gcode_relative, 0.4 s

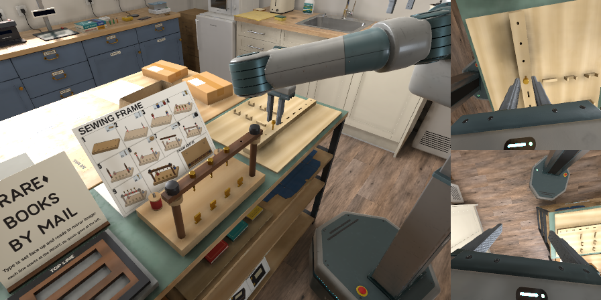R 438 -279 430, 0 0 -100, 0 100 0, 128. L 456 348 82, 0 0 -100, 96 29 0, 32. Base. Camera -259 1015 679, 67 -41 -62, -53 -85 -2

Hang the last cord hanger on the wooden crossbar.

T2 G91 G1 X0.3 Y0.3 Z-0.7 A-0.1 B0.2 C-0.1 S0.1
